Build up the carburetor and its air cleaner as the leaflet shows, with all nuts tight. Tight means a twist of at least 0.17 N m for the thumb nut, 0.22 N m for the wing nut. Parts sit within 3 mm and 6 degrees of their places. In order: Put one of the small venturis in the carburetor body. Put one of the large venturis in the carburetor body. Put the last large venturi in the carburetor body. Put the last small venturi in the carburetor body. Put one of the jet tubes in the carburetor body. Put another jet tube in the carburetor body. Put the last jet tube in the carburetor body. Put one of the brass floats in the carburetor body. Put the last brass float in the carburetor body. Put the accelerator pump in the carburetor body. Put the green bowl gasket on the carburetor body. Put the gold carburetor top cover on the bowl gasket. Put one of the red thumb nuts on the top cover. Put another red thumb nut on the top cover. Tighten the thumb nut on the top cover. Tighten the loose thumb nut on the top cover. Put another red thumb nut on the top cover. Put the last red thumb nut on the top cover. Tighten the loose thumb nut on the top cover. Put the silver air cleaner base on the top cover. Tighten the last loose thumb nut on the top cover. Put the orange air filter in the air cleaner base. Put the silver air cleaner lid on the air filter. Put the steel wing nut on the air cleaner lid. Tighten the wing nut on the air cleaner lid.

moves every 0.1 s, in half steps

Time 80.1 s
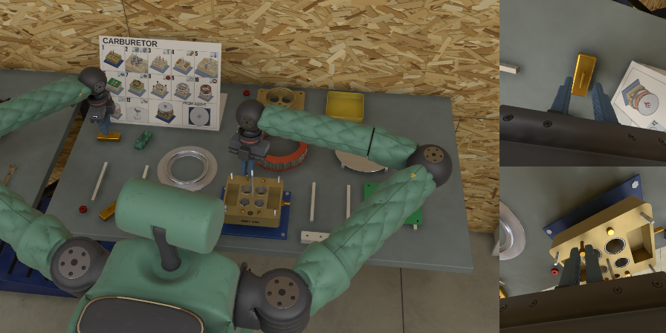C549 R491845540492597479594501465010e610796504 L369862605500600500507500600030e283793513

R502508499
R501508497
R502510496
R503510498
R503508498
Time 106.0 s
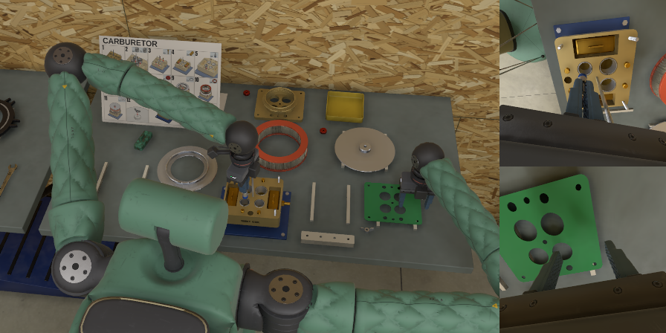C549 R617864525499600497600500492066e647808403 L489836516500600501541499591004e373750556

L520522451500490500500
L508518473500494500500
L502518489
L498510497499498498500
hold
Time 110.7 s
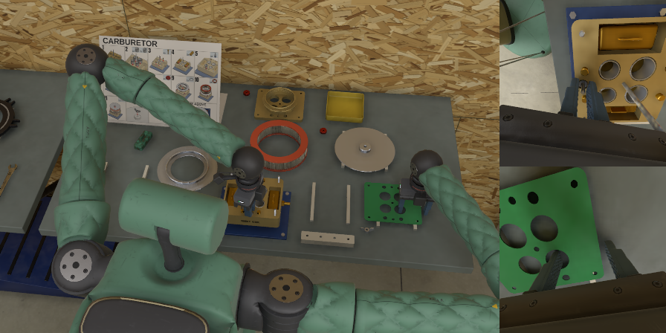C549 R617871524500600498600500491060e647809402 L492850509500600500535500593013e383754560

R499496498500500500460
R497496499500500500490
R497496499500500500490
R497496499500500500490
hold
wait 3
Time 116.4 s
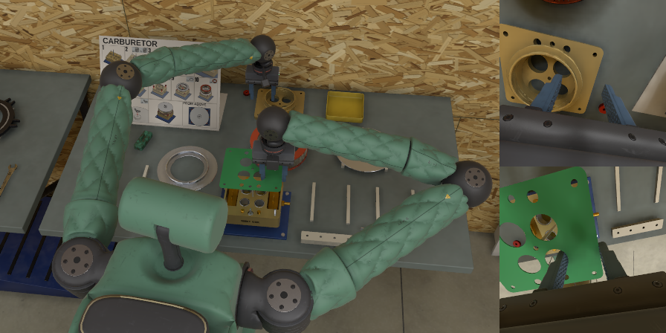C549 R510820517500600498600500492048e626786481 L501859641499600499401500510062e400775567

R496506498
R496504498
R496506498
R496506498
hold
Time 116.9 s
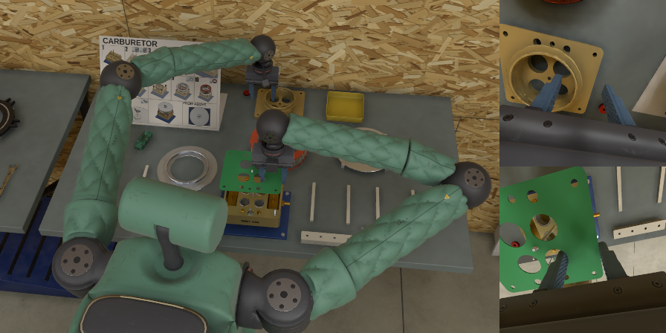C549 R510823517500600498600500492048e626787482 L501859641499600499401500510062e400775567

hold
hold
R496512498
R497530499
R497546499
R496554498
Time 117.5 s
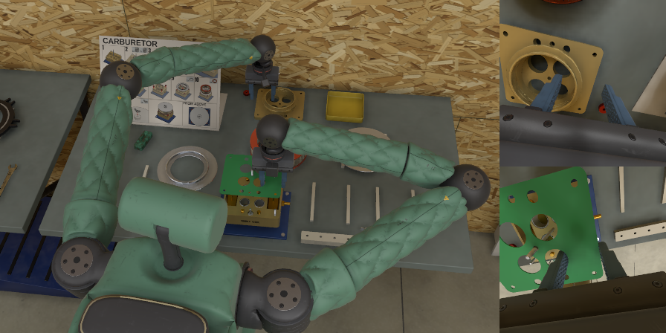C549 R510829517500600498600500492048e626791482 L501859641499600499401500510062e400775567

R498556497e508534497
R499554498
R499544498
R496532498502500499500
hold
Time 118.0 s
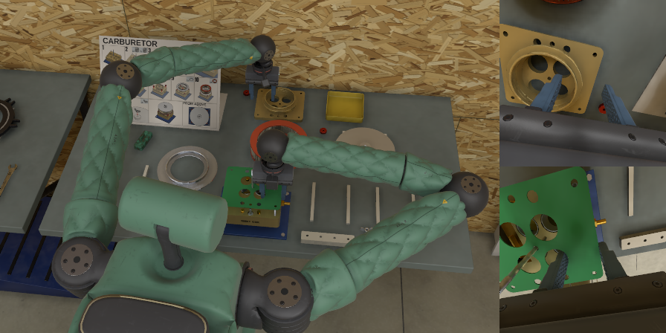C549 R510841517500600498600500492048e627798482 L501859641499600499401499510062e400774567

R497502499
hold
hold
L499498498
R496500498498502501500 L498502497
R496502498 L497504495
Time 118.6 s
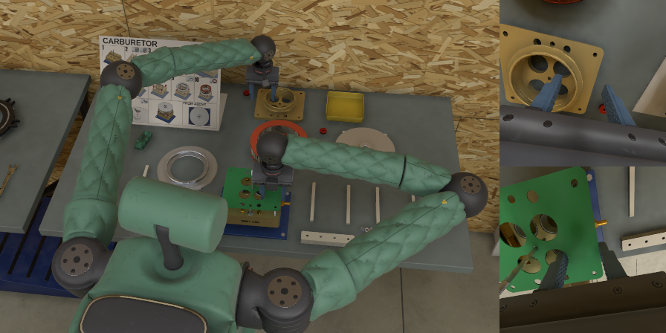C549 R510843517500600498600499492048e627798482 L501860641499600499401500510062e400775567

R498506497499500503500 L497506495
R498508497 L498506497
R499510498 L498506497
R497510499 L499504498
R497508499 L496504498
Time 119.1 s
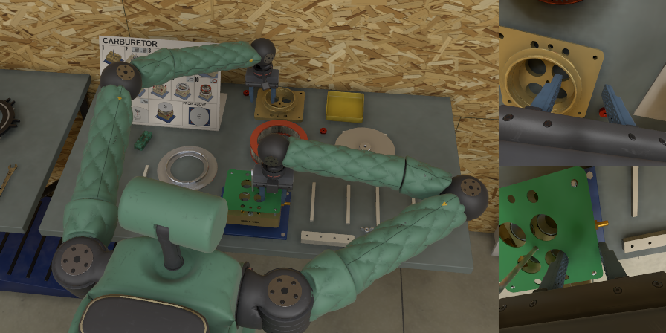C549 R510846517499600498600501492048e627800481 L501862640499600499401499510062e400776567

R497506499 L496506498
R497506499 L496506498
R498506497 L498506497
R498506497 L498504497
R498508497 L498506497
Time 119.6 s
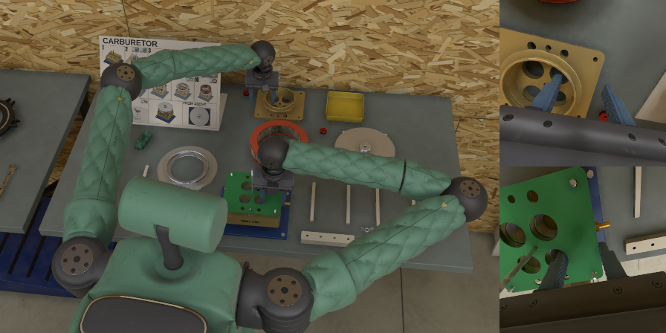C549 R510848517499600498600501492048e627802481 L501864640499600499401500510062e400777567

R496508498 L496506498
R496506498 L496506498
R497502499 L497506499
L497508499
L497510499
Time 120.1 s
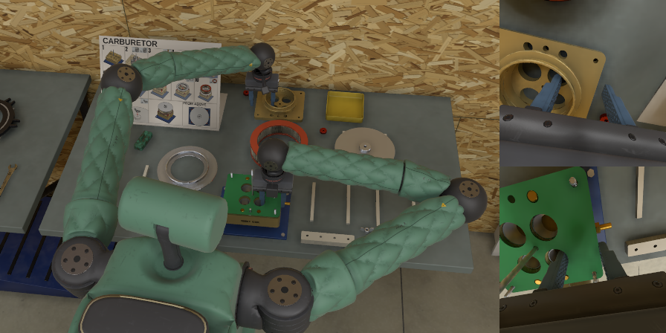C549 R510850517499600498600501492048e627803482 L501867640499600499401499510062e400778568

L497508499502498499500
L497508499
L499508498
L498508497
L498506497
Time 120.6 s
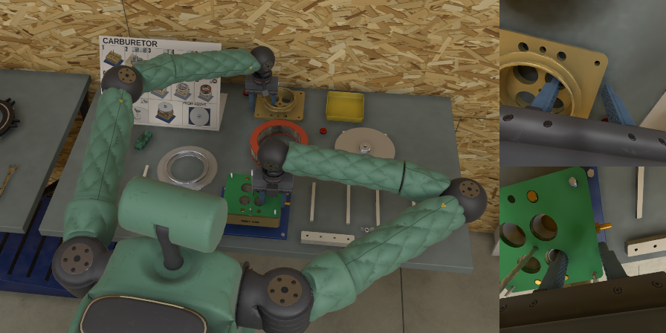C549 R510850517499600498600501492048e627803482 L501870640500600500400500509062e400780568

L496504498
L498504497
R496498498500500500514 L496502498500500500460
R496498498500500500508 L496500498500500500460
L496496498500500500460
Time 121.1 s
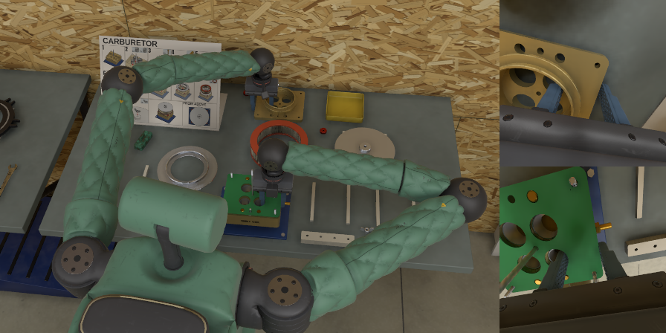C549 R510850517499600498600501492049e627803482 L501872640500600500400500509049e400780568

L498496497500502500490
R499498498 L498496497500500500490
L498496497500500500490
hold
hold
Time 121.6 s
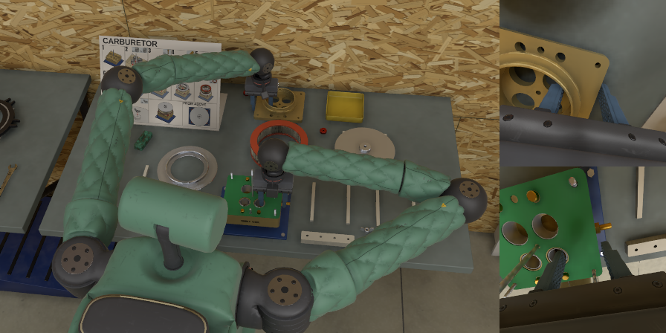C549 R510850517499600498600501492056e628803481 L501872640500600500400500509049e400780568

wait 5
L496494498
hold
hold
R496478498
R495458496e498480501
R496454498e496474501
R497462499e498484501 Le523512502
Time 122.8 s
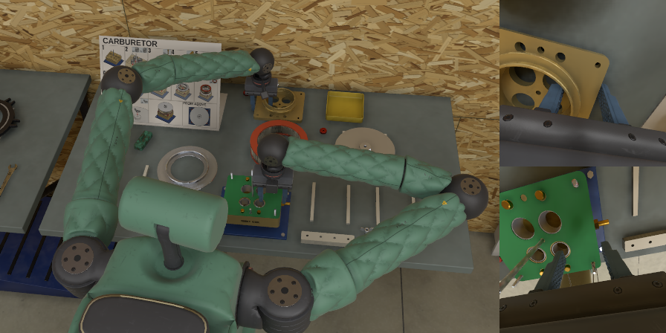C549 R510844517499600498600501492056e627799482 L500872640500600500400500510049e399780568

R502478518
R507490543500502500500
R516502574499510498500 L499496498
R525502599499518498500
R534500615502528499500e493506512
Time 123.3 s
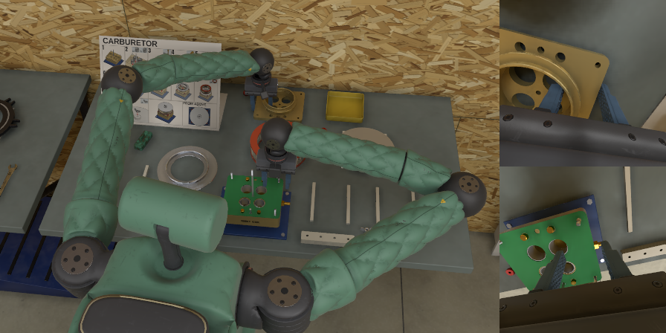C549 R513842531499600497599500485056e626799483 L500872640500600500400500510049e400779568

R539498619502532499500
R542498624502534499500
R548502629502536499486
R558506625502536499500e487510521
R565512622502536499500e486510522
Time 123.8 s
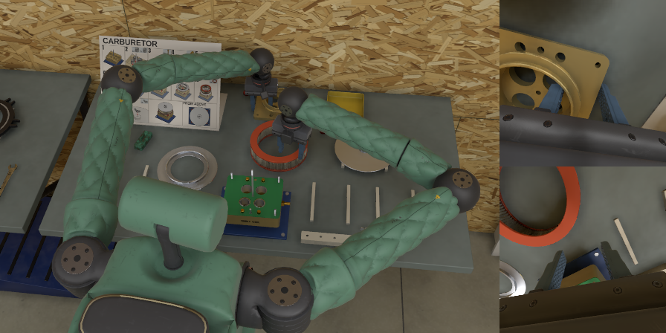C549 R526843562499600497590500456046e623800488 L500872640500600500400500510049e400779568

R571518616502536499500e484510523
R570524612502534499500
R568530604503534498500
R565536603503536498500
R559540598502534499500e469520540
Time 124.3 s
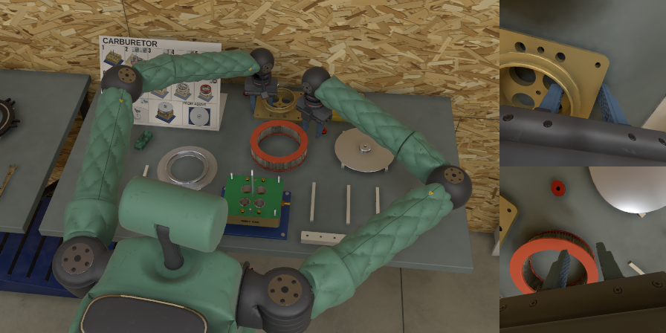C549 R544851591498600497572499431042e620803493 L500872640500600500400500510049e400779568

R556542595502530499500
R541542576502526499500
R530544555502522499500
R513538530504514499500
R502526511 L498492497
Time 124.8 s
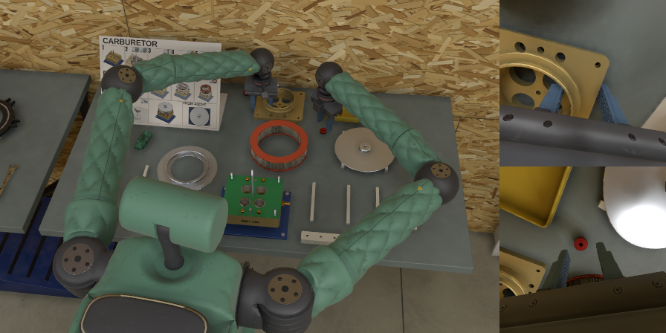C549 R554863608498600498556500417042e615808499 L500872640500600500400500510049e400779568

R498514501502502499500 L496476498
L494454499
L486426490
L475400473
L463392452
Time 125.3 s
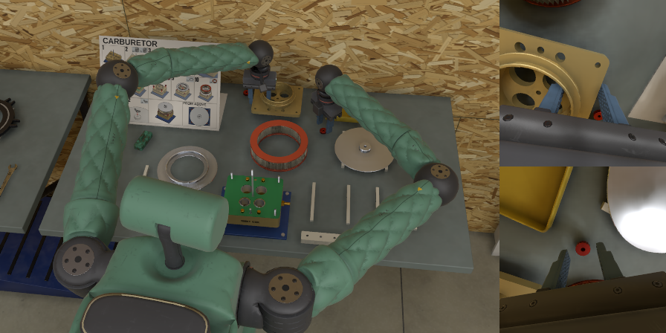C549 R554865609498600498555500417042e615809499 L498863639498600499400498510049e396772566

L464396432e446444484
L471408414e449444481
L480412402e454444478
L485420392e456452477
L487424391e457458476
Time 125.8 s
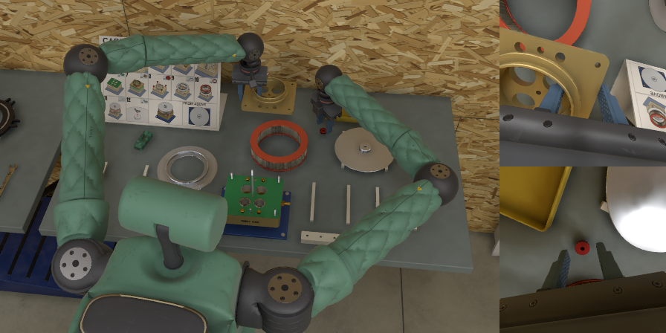C549 R554865608498600499555500417042e615809499 L491839616498600500400498510049e380753559

L487426384e459458475
L488430382e463458474
L490436381e469462475
L492442380e473466475
L491450379501498497500e473468475
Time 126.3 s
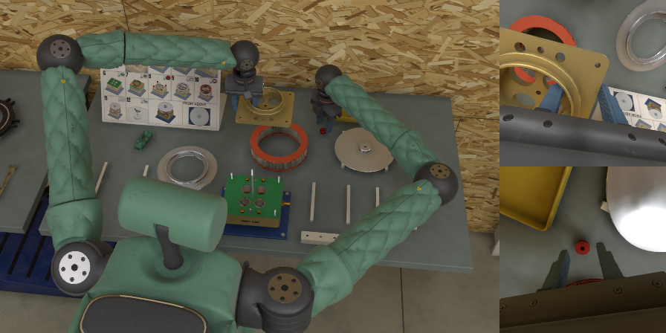C549 R554865608498600499555500417042e615809499 L487823586498600500400498510049e369739550

L490456374e476470475
L487460374e476472475
L486464375e476474475
L484468373e479474476
L484476369e484474477
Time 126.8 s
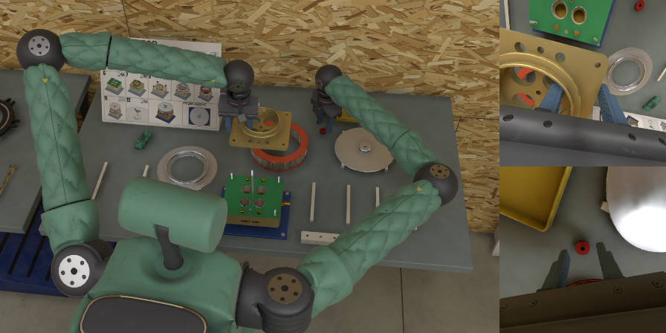C549 R554865609498600499555500417042e615809499 L484815554497600500400497509049e362728541

L486484372e490476478
L487492374e495478482
L488496390e497484485
L488496407e499488488
L491498429e501494494
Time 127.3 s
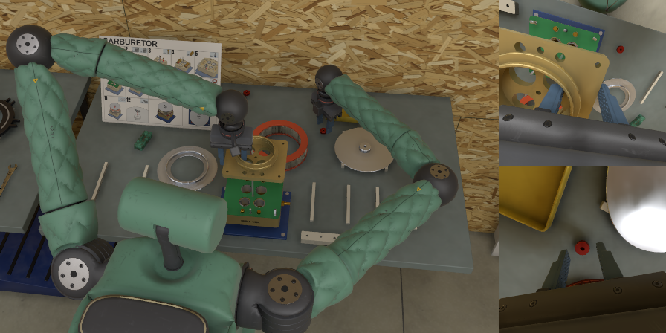C549 R554865608498600499555500417042e615809500 L480815524497600500400497509049e361720534

L495498450e506498501
L500504471e506506508
L501508487e505512511
L501506497e501514512
L499498498501500494500e497512509
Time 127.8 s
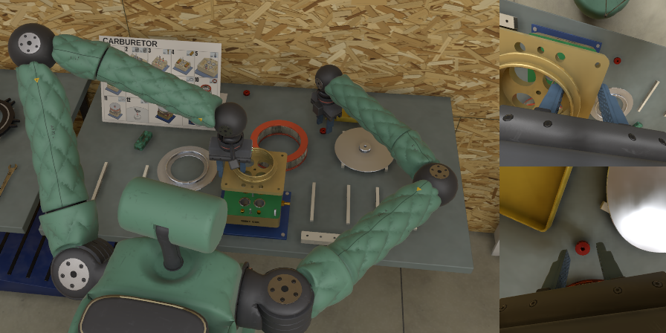C549 R554865609498600499555500417042e614809500 L480818518497600500400497509049e363719534

Le496510508
L498492497503500493500
hold
hold
hold
hold
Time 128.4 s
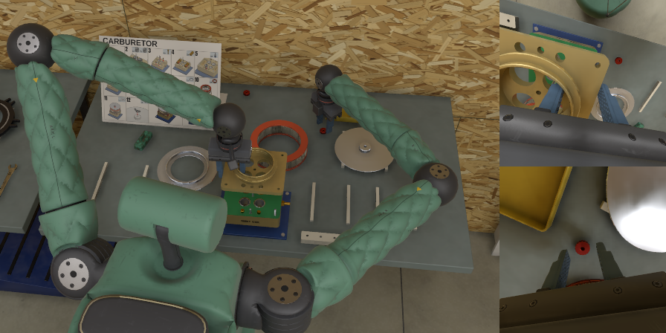C549 R554865609498600499555500417042e615809500 L480818518499600500400499509049e362719534

L499492498501500494500
L500492500
hold
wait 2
L497494499
L495494503
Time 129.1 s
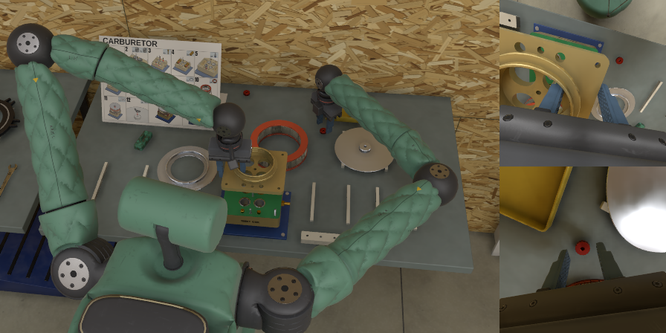C549 R554865609498600499555500417042e615809500 L480818518499600500400499509049e362719534

L493494507
L494492509
L494492509502500496500
L494494506
L494494506
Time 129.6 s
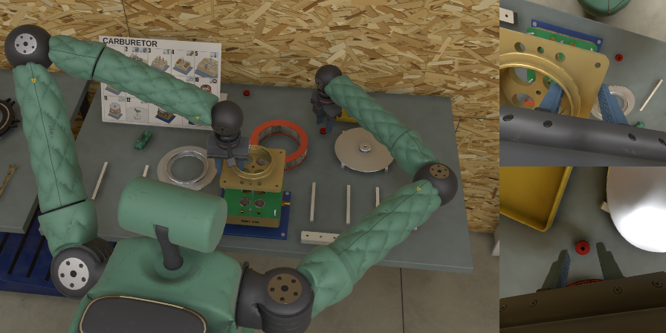C549 R554865609498600499555500417042e615809500 L478818521499600501400499509049e360720534

L494494506502500496500
L494496506
L497500502
L498502501
L499502498
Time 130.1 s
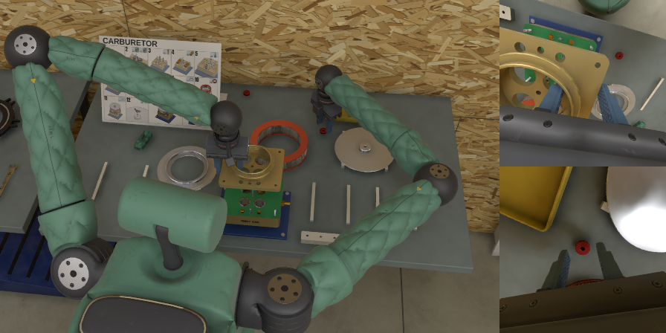C549 R554865609498600499555500417042e615809500 L478820522499600501400499509049e360721535

L499502498
L499504498
L499504498
hold
hold
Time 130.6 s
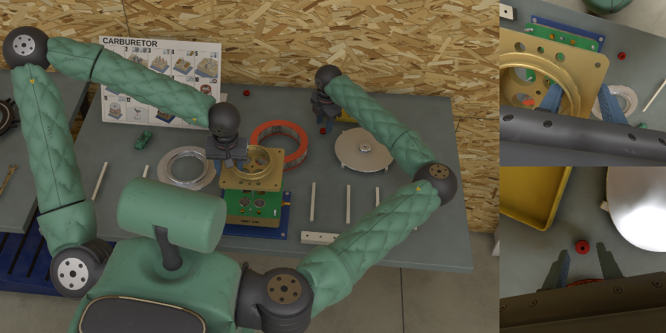C549 R554865609498600499555500417042e614809500 L478820522502600502400502508049e359722535

hold
L499494498501500497500
L499494498502500499500
hold
L498494497
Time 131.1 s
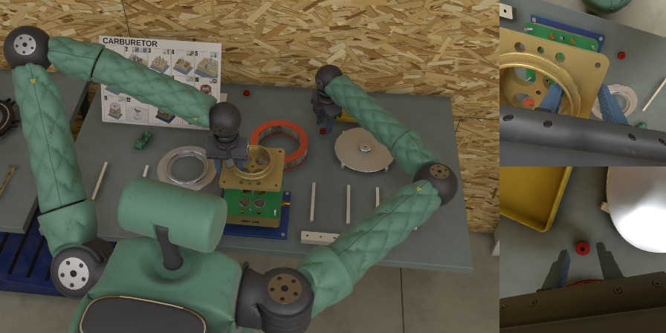C549 R554865609498600499555500417042e615809500 L478820522501600502400501508049e359722535

hold
hold
L498484497498500501500
L499476496
L506476491
L512482485501500497500
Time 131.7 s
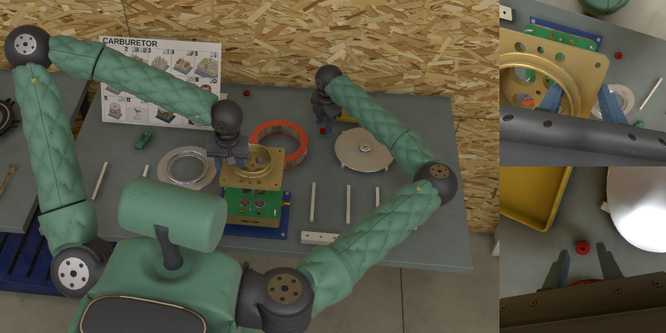C549 R554865609498600499555500417042e615809500 L478818521499600501400499508049e360721534

L512488482
L512492485501502497500
L505494489
L499492496501500497500
hold
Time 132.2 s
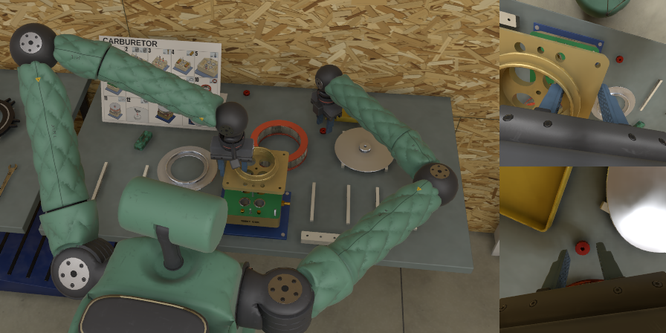C549 R554865609498600499555500417042e614809500 L481817519498600500400498509049e364719534

L499492498
hold
L496494501
L492494503501500494500
L489496505
L490496507
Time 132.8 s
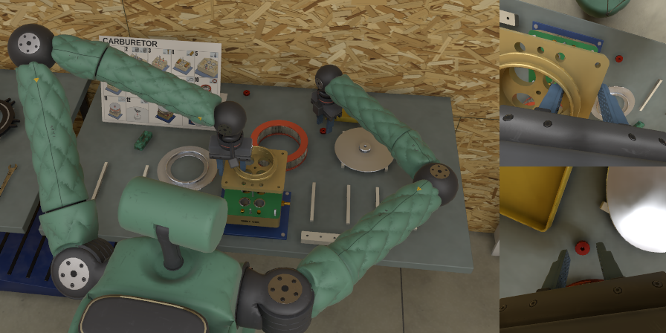C549 R554865609498600499555500417042e615809500 L479818520498600500400498509049e362720534

L492496506503500493500
L493496504
L491496504
L491496504
L494498502
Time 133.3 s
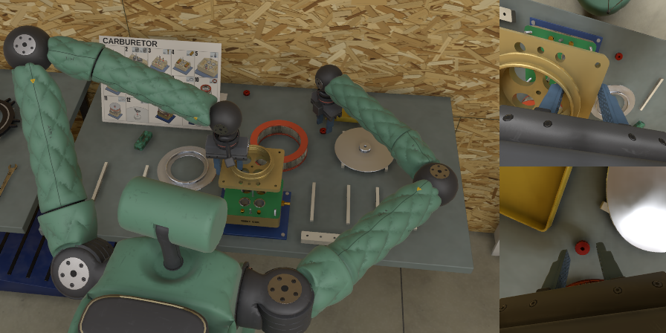C549 R554865609498600499555500417042e615809500 L478819521500600501400500509049e359722535

L497502499
L497502499
L498502501
L497502499
L497504499
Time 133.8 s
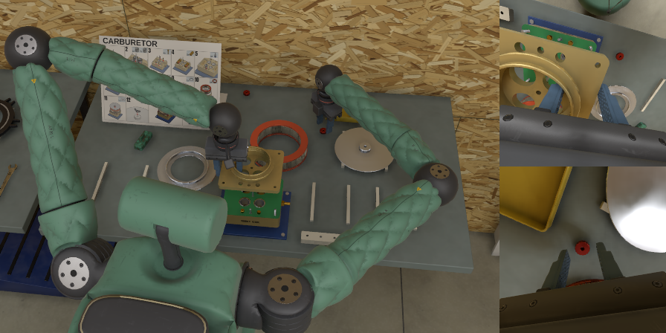C549 R554865609498600499555500417042e615809500 L477821522500600501400500509049e359723536

hold
hold
hold
L496510498
L495528496e514516514
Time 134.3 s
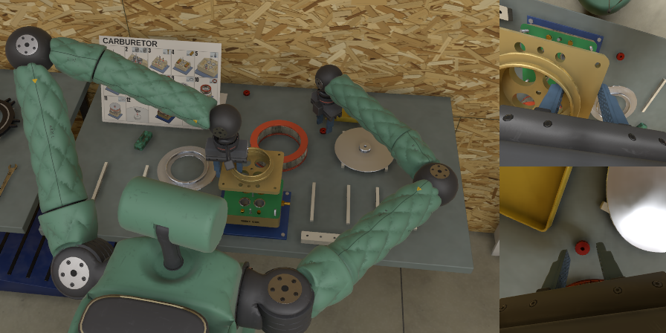C549 R554865608498600499555500417042e615809500 L477823522500600501400500509049e360723536

L497544495e523520520
L498550497e526524524
L498554497502498496500
L499550498
L496538498
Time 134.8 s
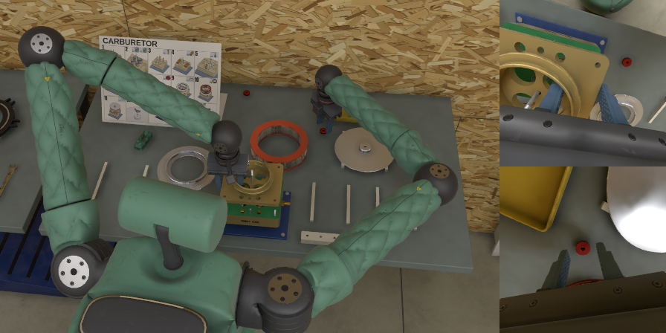C549 R554865609498600499555500417042e614809500 L477838522500600501400500508049e366727541

L496524498
L498508497
hold
hold
hold
L497494499
